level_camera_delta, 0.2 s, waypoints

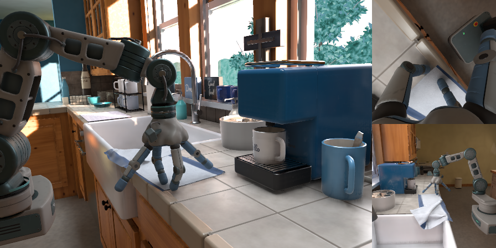R -57 265 723, 1 100 -2, -53 2 85, 30, tips 0 -25 158, 124 0 138, 0 24 157, -124 0 138. Camera 285, -1 17 99, 100 5 0

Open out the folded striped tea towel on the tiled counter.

R498500503500500500490t500506499i500500500m500495500r500500500
